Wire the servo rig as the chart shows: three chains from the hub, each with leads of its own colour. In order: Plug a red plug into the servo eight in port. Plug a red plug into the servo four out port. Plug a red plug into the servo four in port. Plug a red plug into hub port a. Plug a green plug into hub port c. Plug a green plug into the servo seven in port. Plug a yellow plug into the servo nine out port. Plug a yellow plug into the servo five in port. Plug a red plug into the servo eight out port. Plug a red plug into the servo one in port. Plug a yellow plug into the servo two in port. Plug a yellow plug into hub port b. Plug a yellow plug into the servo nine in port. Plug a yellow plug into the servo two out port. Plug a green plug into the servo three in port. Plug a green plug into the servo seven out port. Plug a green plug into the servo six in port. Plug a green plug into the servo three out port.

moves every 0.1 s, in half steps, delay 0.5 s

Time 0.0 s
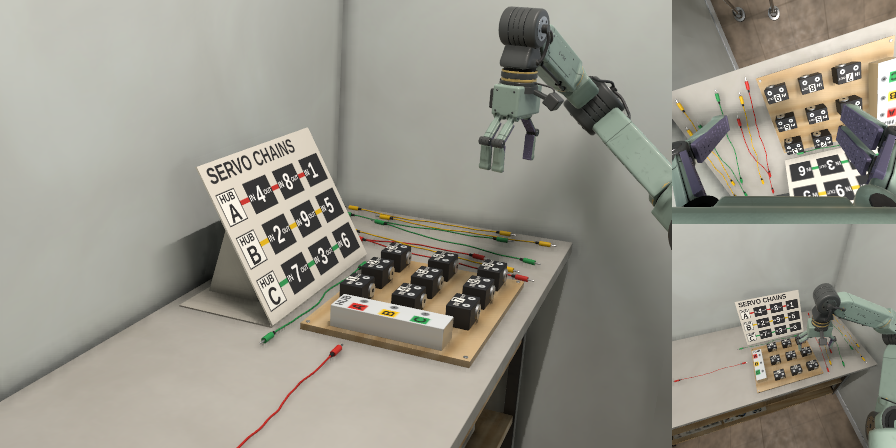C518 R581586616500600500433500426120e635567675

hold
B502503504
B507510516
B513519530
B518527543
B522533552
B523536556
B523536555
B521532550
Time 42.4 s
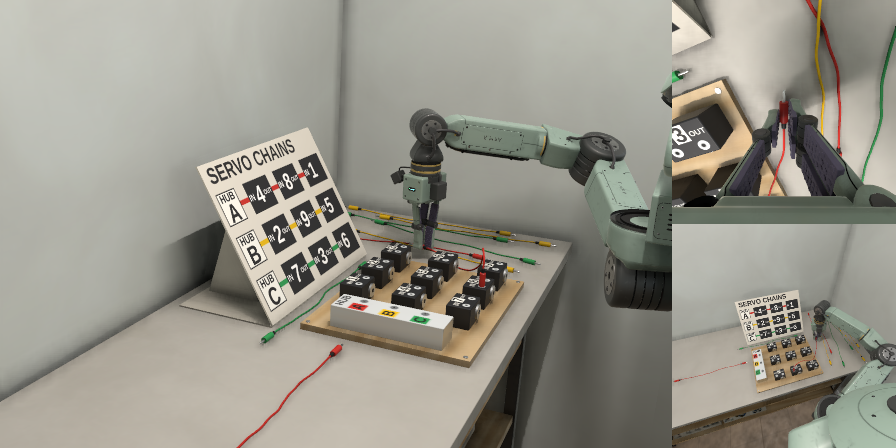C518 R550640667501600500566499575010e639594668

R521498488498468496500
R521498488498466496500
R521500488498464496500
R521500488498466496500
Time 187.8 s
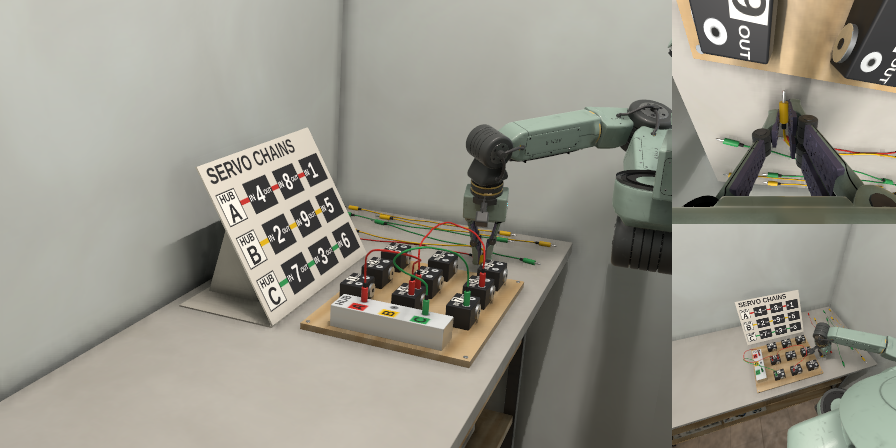C518 R579641650509596525404501529010e659576665

hold
R500500500
hold
hold
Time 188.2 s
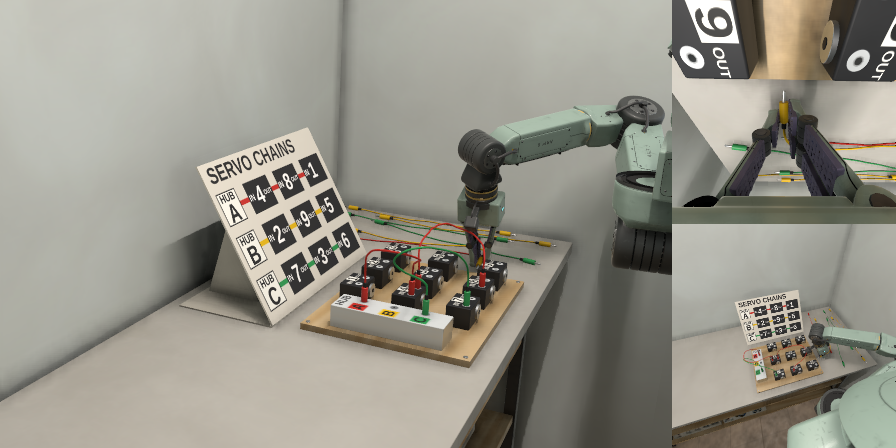C518 R578642649513595529409500541010e654574665

R497500495
R498500490
R497502488503500501500
R496502491
R497500495498500501500
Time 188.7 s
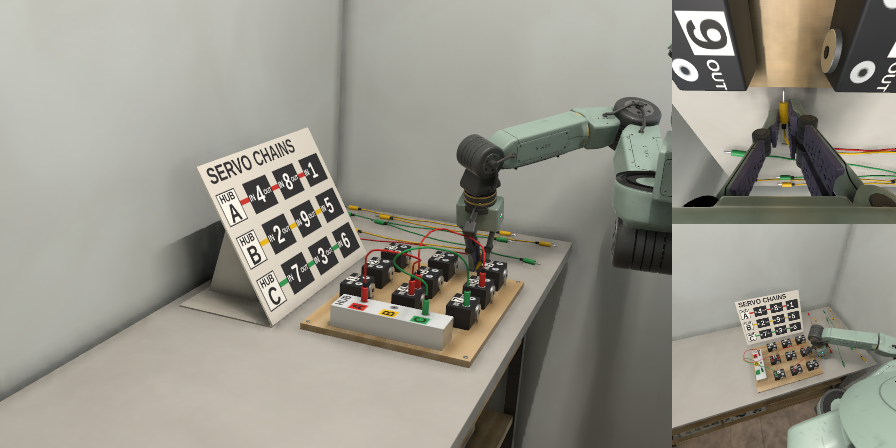C518 R578644648513595528409500542010e653575665

R496498495
R496496495495500503500
R495492494493500503500
R497490493489500505500
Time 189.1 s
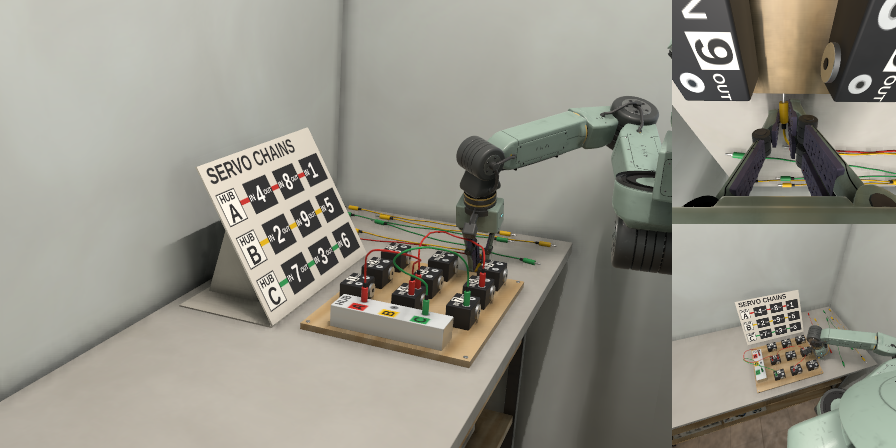C518 R577644646513595529409499542010e652574666

R494490492487500506500
R494490492487500506500
R495490489488500508500
R495490489488500508500
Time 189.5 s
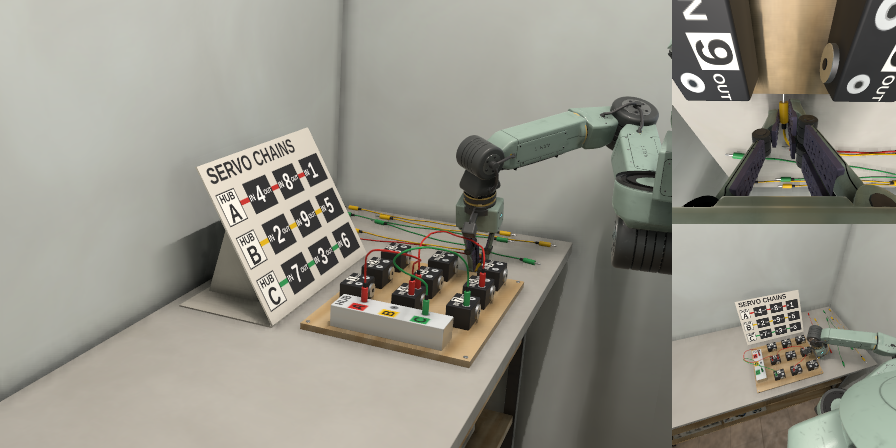C518 R577644646512595527409500542011e652575666

R493492490485500507500
R493492490485500507500
R492492488485500507500
R494494487487500506500
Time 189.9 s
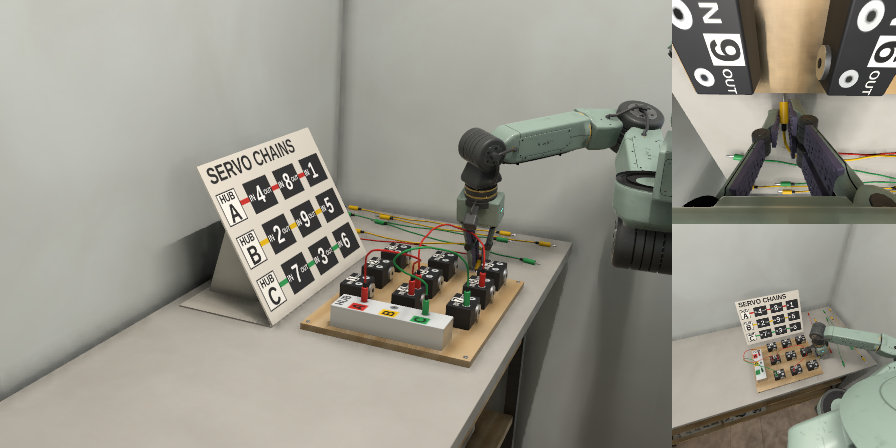C518 R577641645509598520409500542011e656577666

R495496489487500506500
R495498489487500506500
R495500489487500506500
hold
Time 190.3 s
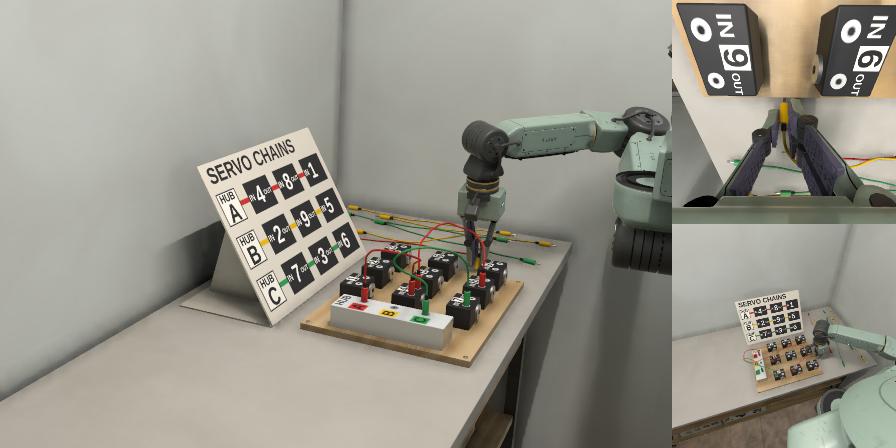C518 R576640644505599511409500542010e658580666

hold
hold
R501496502
R502492504500500500495
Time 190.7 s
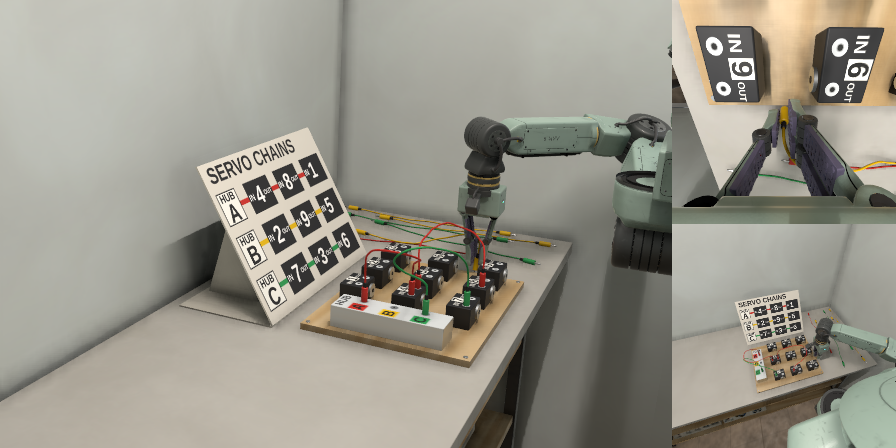C518 R575639641501600503409500542010e660583667

R502482504
R501476502
R503470501
R502466499
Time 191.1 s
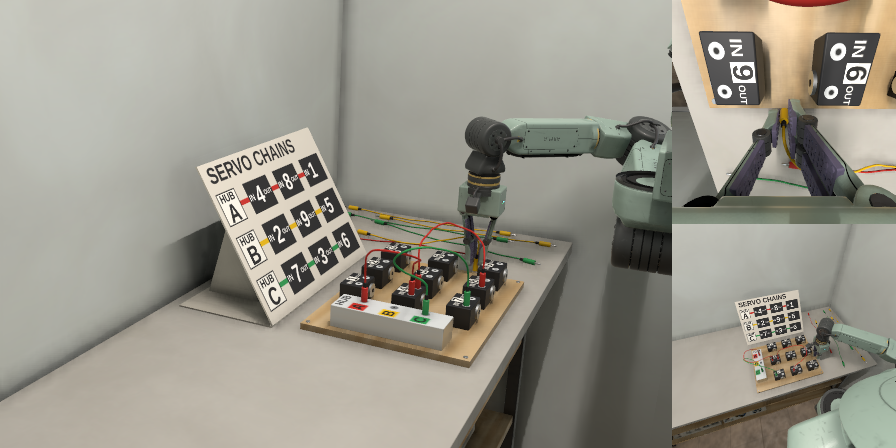C518 R575639641500600501409500542010e661585667

R505460496
R509456491
R515460489
R519466480501500497500
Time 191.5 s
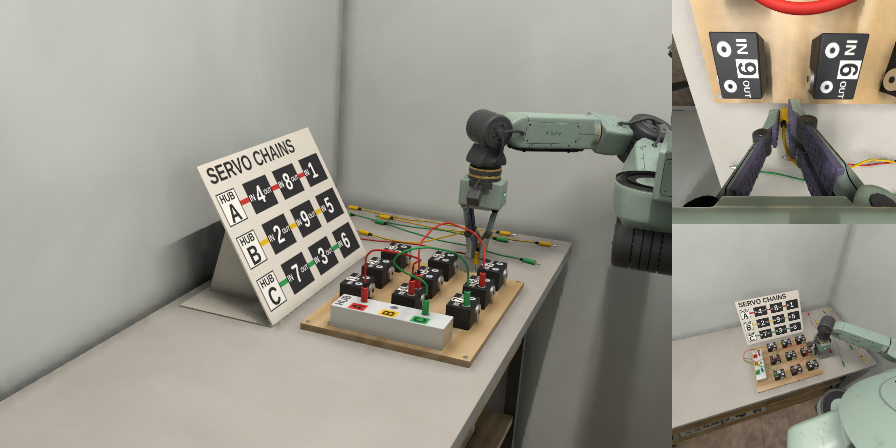C518 R575634641500600501409499542010e661583666

R522476466504500494500
R521484451508500494500
R520490447510500493500
R516494453507500492500e472482502
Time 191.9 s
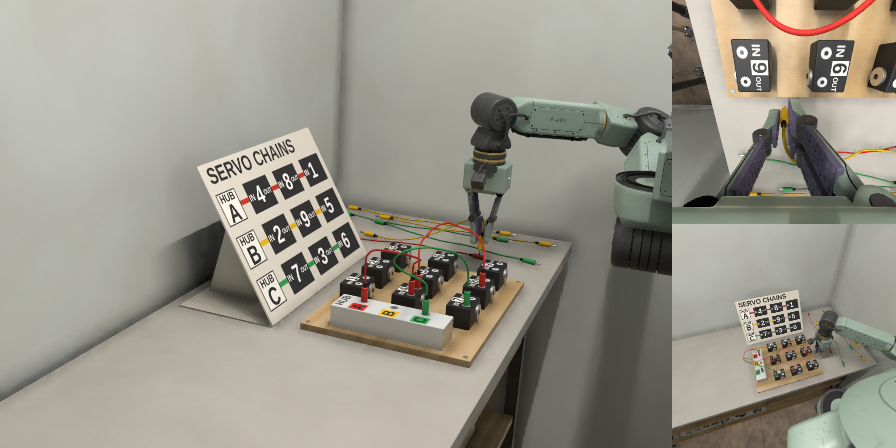C518 R576626640500600501409499542010e662580665

R510500469506500493500e470504512
R504508485505500496500e477514513
R502520495
R500526500
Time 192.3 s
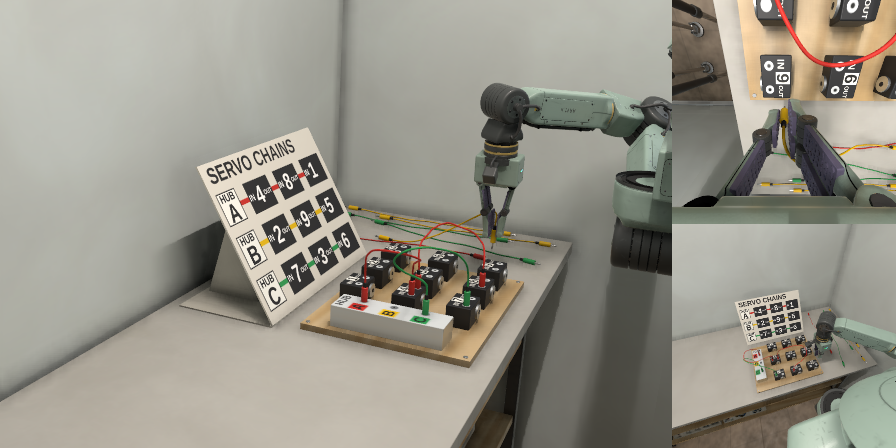C518 R581621632503600506409500542010e662574663

R500520500
hold
hold
hold
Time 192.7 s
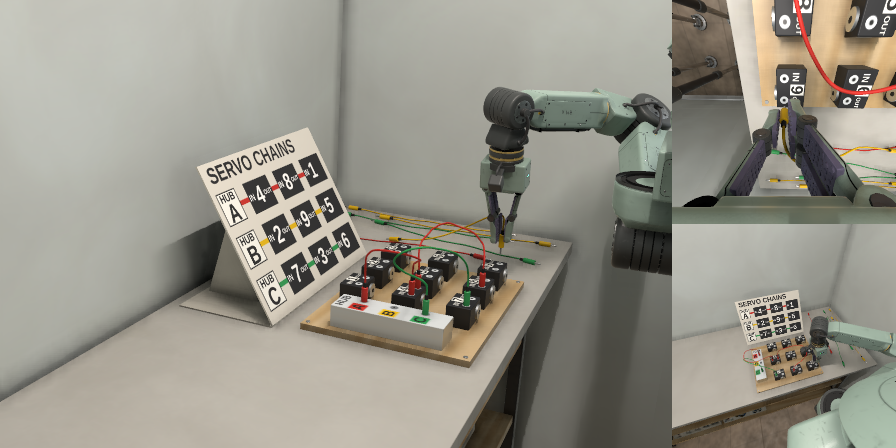C518 R583622626507599510409502542010e657573664

R498502501
hold
R500504500
R500508500
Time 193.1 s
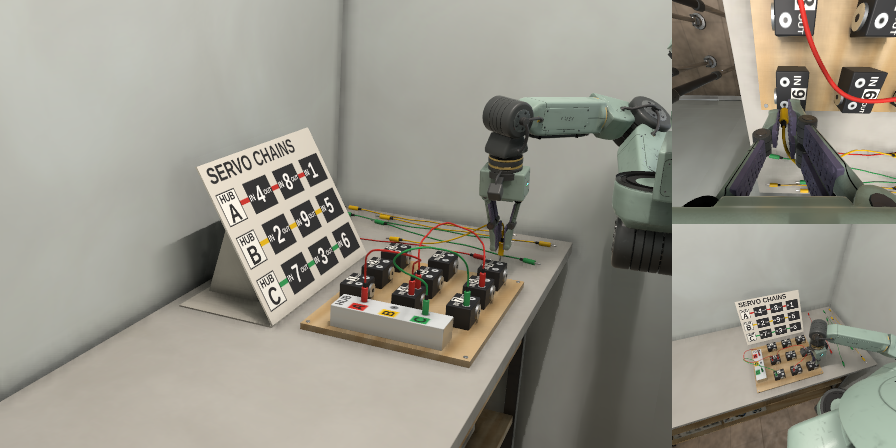C518 R583625626507599510409502542010e657575664

R498508501
R498508501
R500508500
R500510500
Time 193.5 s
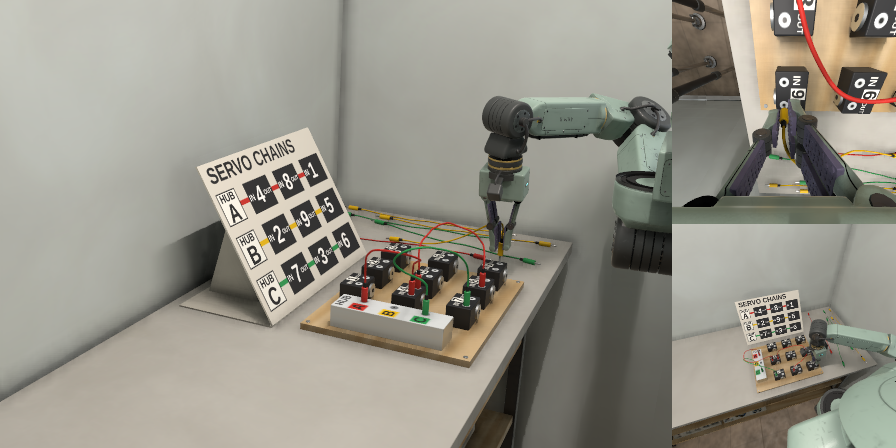C518 R583625626507599510409502542010e657575665

R499510503
hold
hold
hold
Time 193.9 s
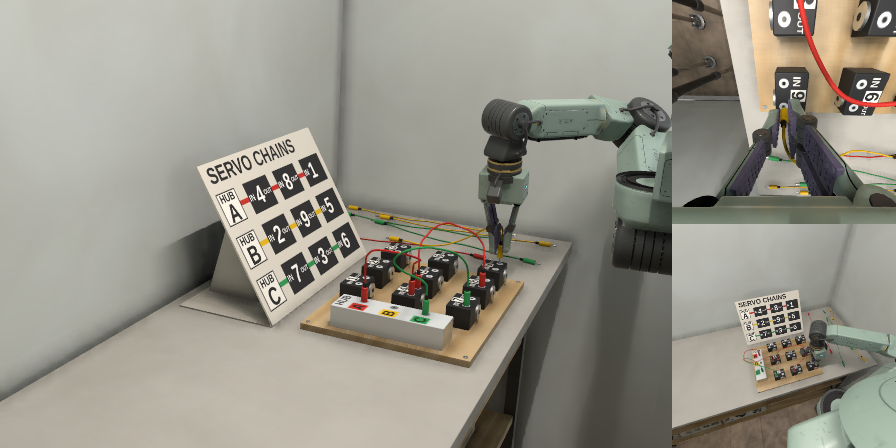C518 R583627626507599510409502542010e656575665

hold
R498506501
R499512503
R499514503
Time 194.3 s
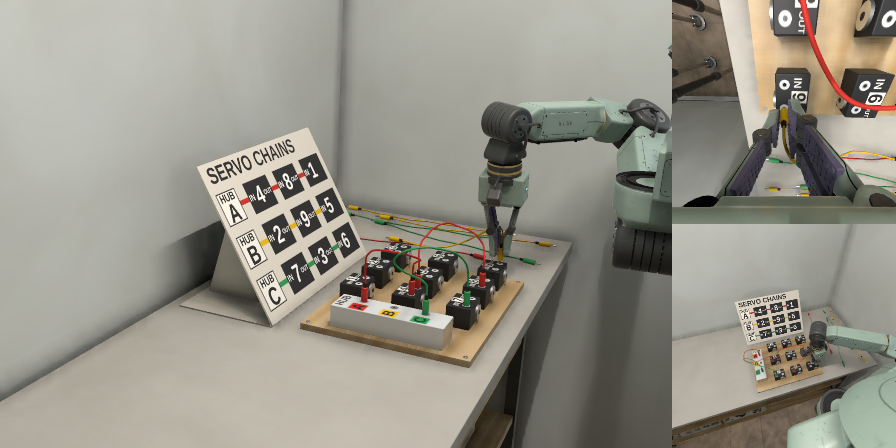C518 R583628626507599510409503542010e656576665

R499516503
R499518503
R499516503
R499516503
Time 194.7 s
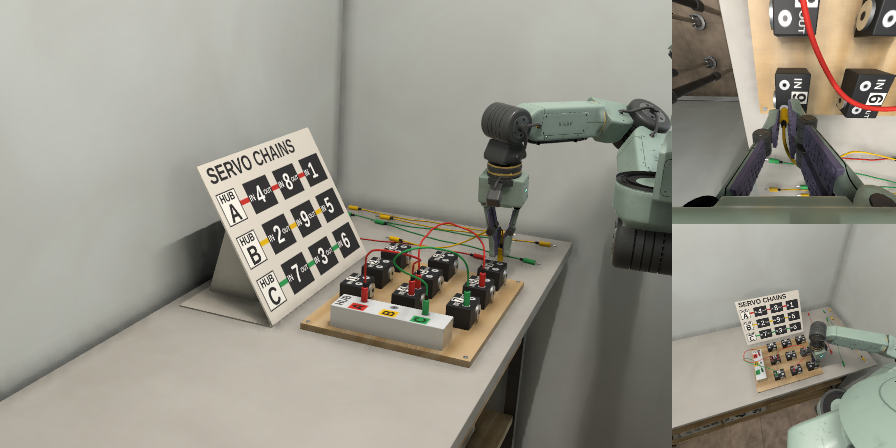C518 R583628626507599510409502542010e656576665

hold
hold
R501506502
R501498502
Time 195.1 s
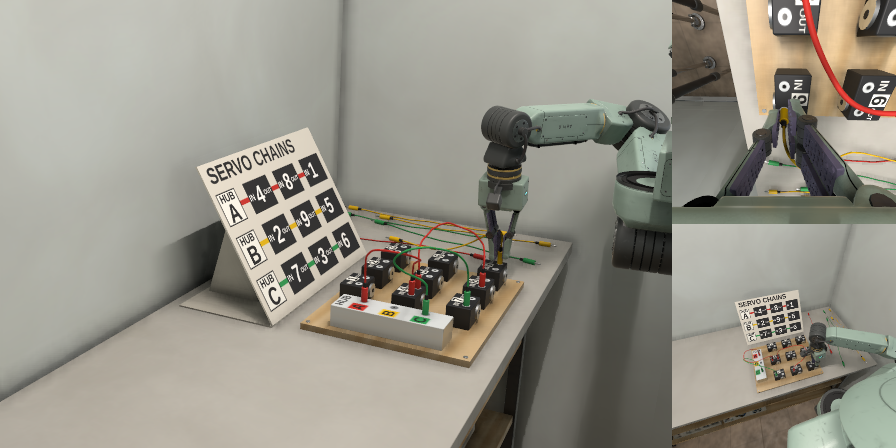C518 R583630626507599510409502542010e656577665

hold
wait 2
R500500500500500500514
R500500500500500500513
hold
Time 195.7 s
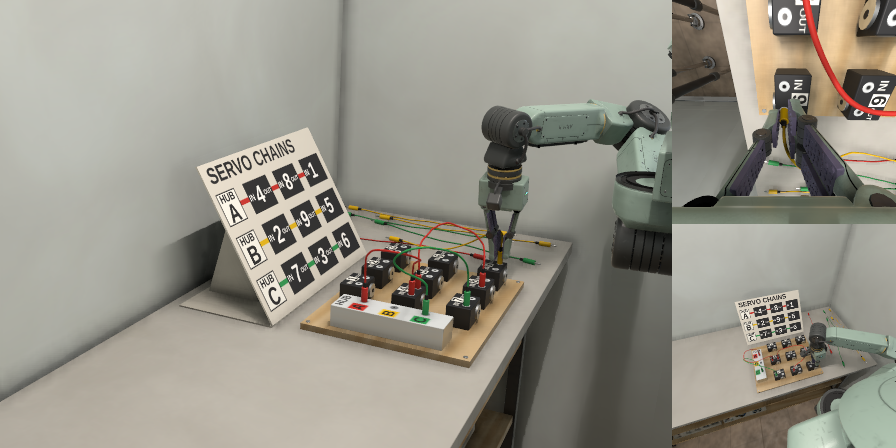C518 R583630626507599510409502542010e657577665

hold
hold
hold
R500484500
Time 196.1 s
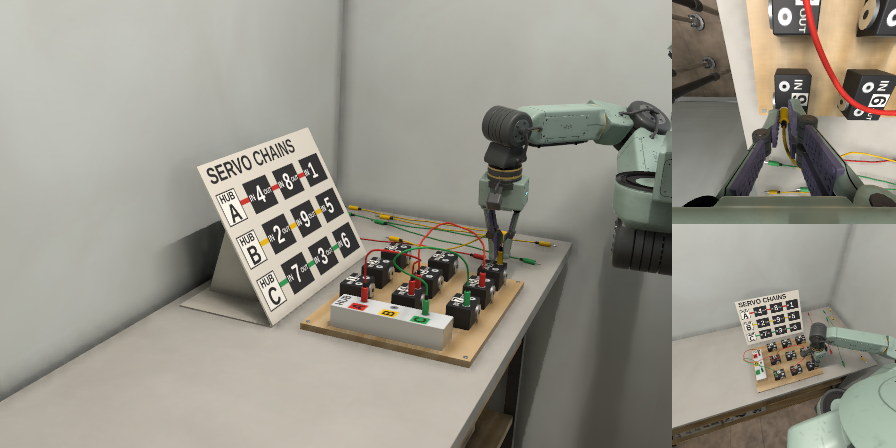C518 R583630626507599510409502542013e657577665

R500466500
R500460500
R502462499
R502462499498502501500
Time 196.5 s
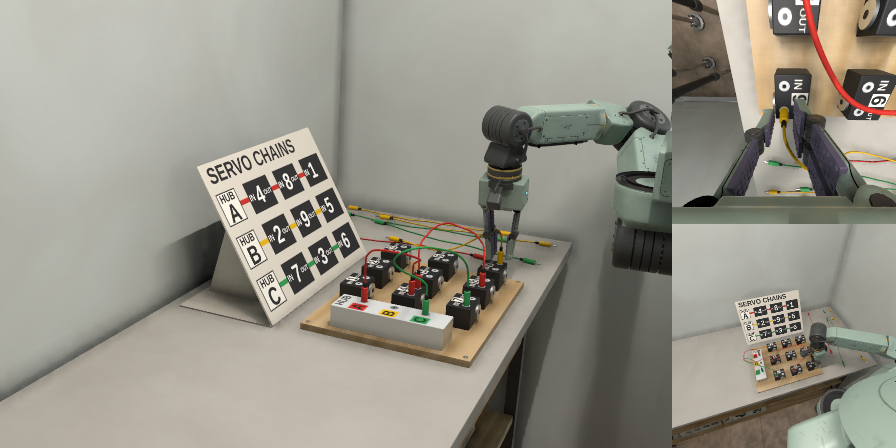C518 R583630626507599510409502542023e657577665

R499458503497506503500
R499452507494512505500
R498450510490516507500
R497462512488518508500
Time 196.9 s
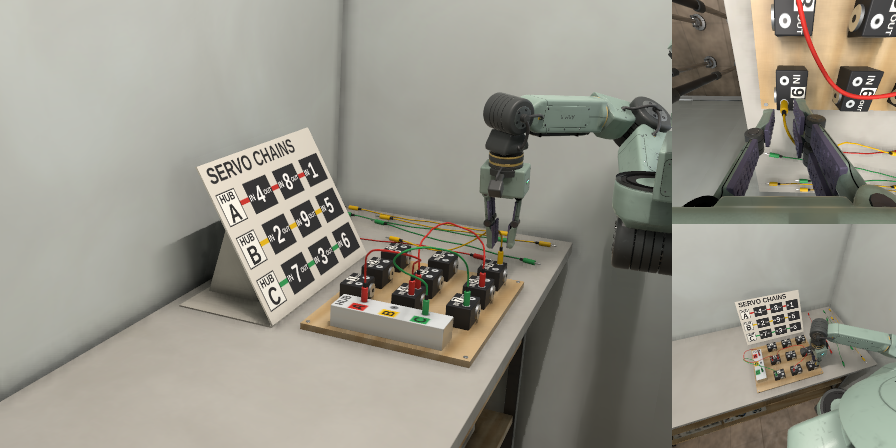C518 R583623626507599510409502542023e657575664

R498480514492520506500
R495490518495524504500
R492496517498526501500
R491500519500530500500e501492497
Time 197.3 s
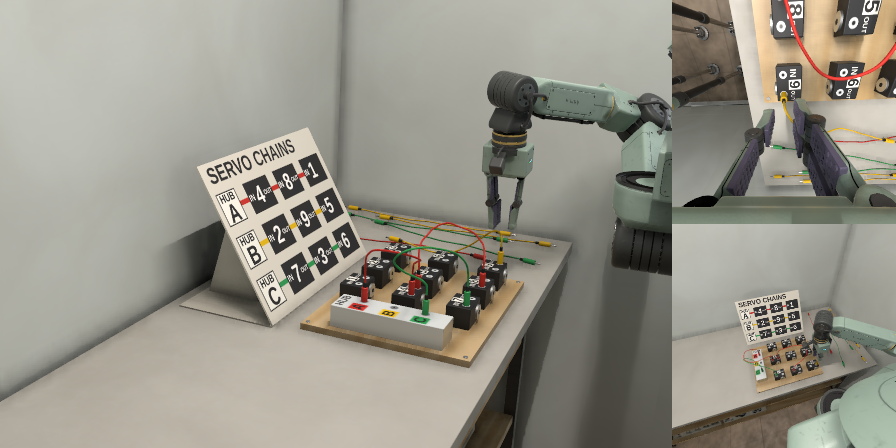C518 R583613627504600506412500548023e659573663

R488502521500532500500
R486502526500532500500
R484504527502532499500e492500502
R482504528503534501500
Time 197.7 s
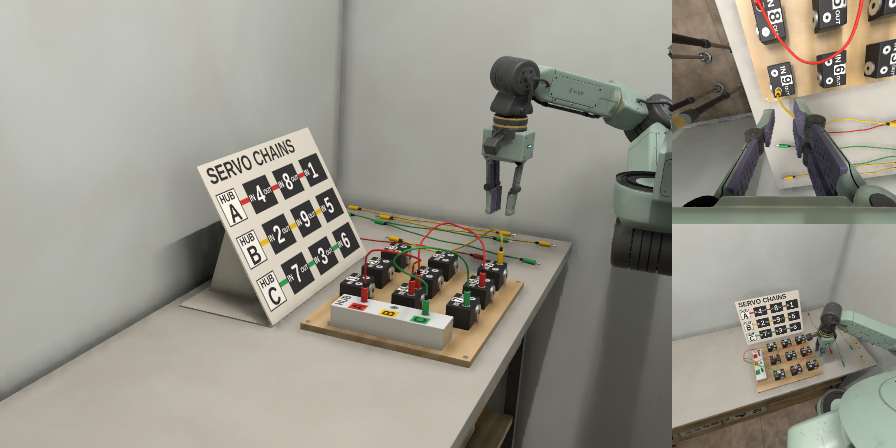C518 R582608631500600500423500563023e663572661

R478504530501534502500e485506507
R474502534500536500500e477512513
R470504536500536500500e476508511
R469506538500536500500
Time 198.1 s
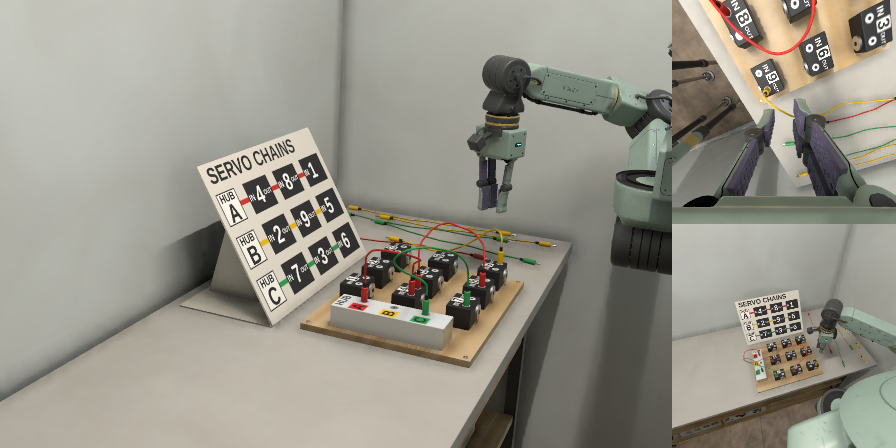C518 R579609636501600500438500579023e663570661

R470508536501536502500
R467508539503538501500e479496503
R466508540503536501500e469516514
R466510542501536502500
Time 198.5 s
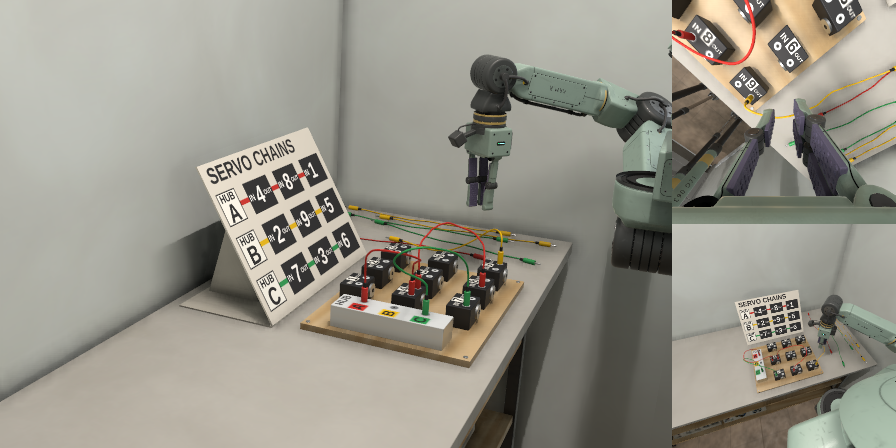C518 R574609643501600500461500592023e659572663

R465510544500538500500
R467510544502536499500
R465510544503534501500
R462512551501534502500
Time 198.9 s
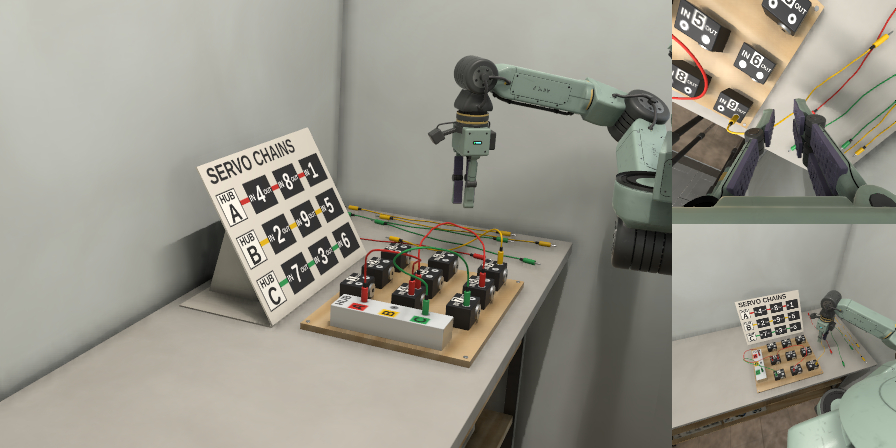C518 R566611652501600500492500600023e653572664

R460512556501532502500
R456516562501532502500
R456518562503532501500
R457520559503530501500
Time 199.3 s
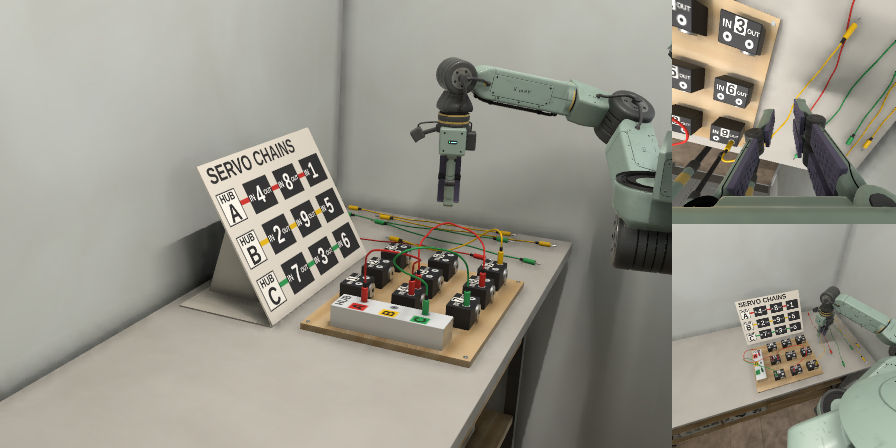C518 R560613661501600500516500599023e648572665

R459520559501528502500
R462522552501526502500
R468522545503524501500
R474522534503522501500
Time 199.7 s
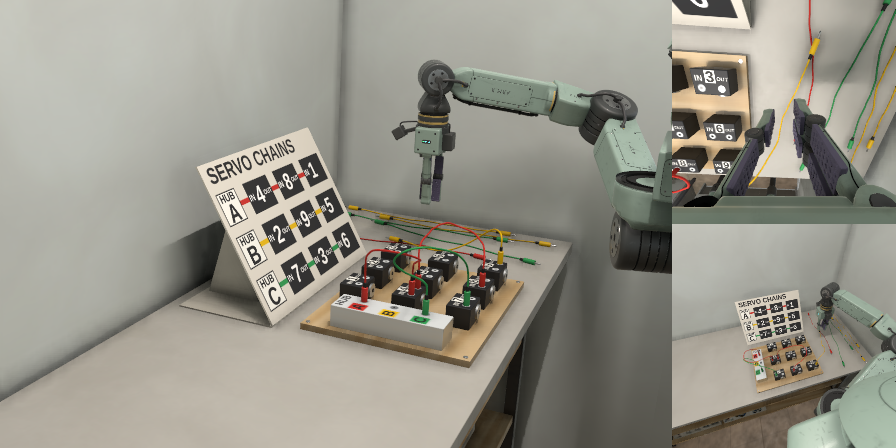C518 R551616673501600499540500592023e640572666

R479522527501522502500
R487524519500522500500
R491526515502520499500
R494528507503514501500
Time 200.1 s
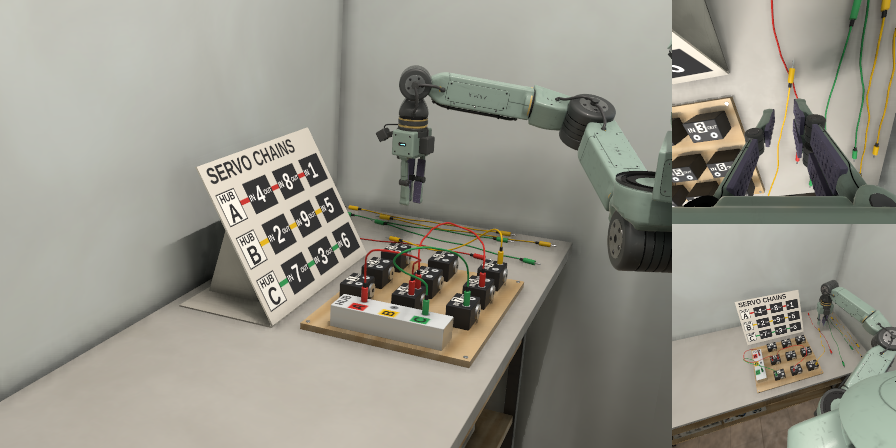C518 R542621685500600500559500581023e630574667

R498530501501508502500
R500534500
R500538500
R500526500
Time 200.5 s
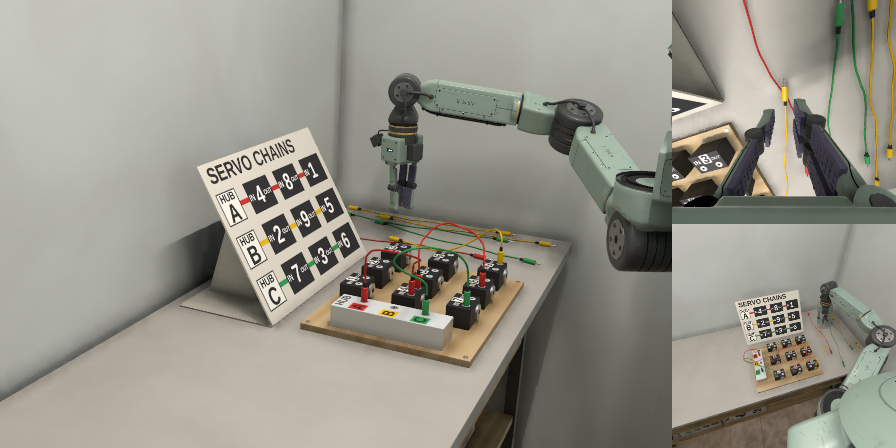C518 R538627691501600500573499569023e624577667

hold
hold
R498506501496494495500
R496516502489490490500
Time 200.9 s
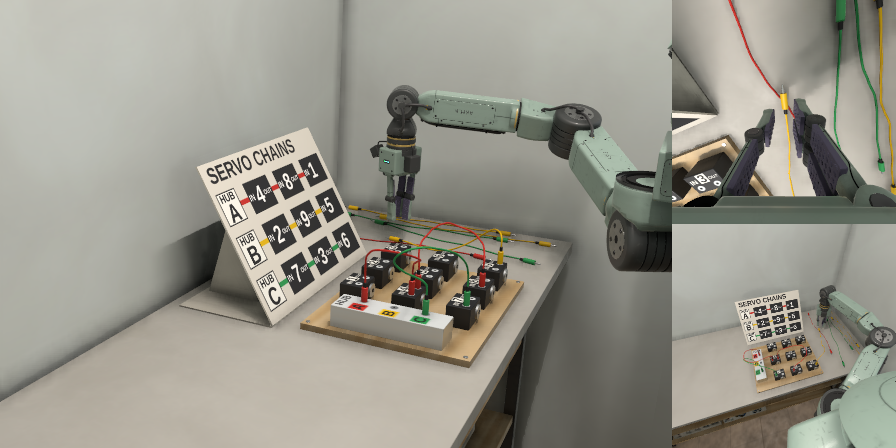C518 R538633691500600500575500566023e625579668

R496522502485486487500
R499524503484484485500
R501526502488488488500
R502526499495492494500
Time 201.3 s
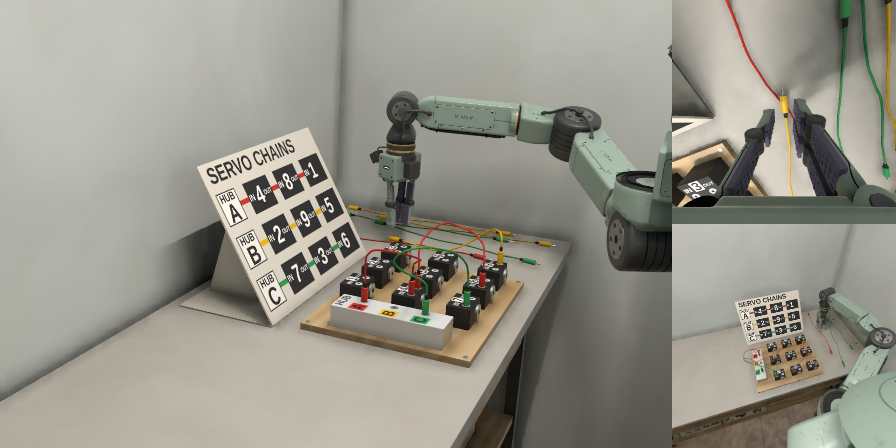C518 R538635692500600500575500567023e625581669

R504522498498496496500
R505516497
hold
hold
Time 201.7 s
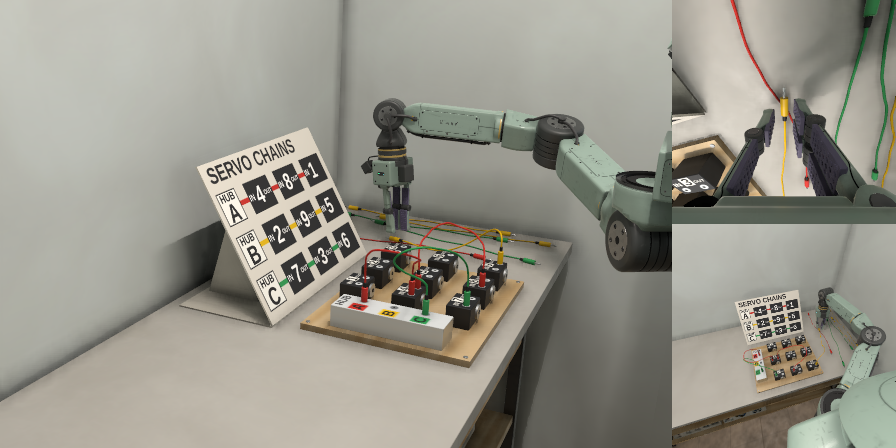C518 R537640692511599490567500574023e617585669

R499500498
hold
hold
hold
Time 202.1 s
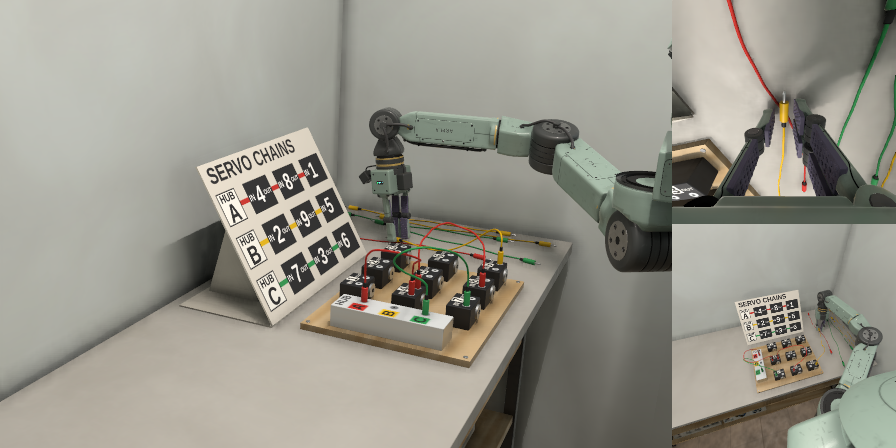C518 R538645692513598488566500576023e615588669

R500502500500500500486
hold
hold
hold
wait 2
